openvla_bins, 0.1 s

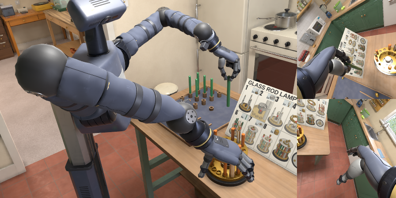R 200 195 734, 11 86 49, 99 -8 -8, 96, tips 15 -12 123, 21 106 124, 4 106 125, -13 107 122, -28 104 102. L 337 -91 1160, 13 86 49, -95 -4 32, 5, tips 15 -36 124, 24 -56 125, 6 -56 125, -10 -42 56, -22 -42 51. Base. Camera 892, -11 -86 -49

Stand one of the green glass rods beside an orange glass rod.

128 128 128 128 128 128 255 128 128 128 128 128 128 128 128 128 128 128 128 128 128 128 130 134 113 129 132 129 0 128 128 128 128 128 128 128 128 128 128 128 128 128 128 128 128 128 128
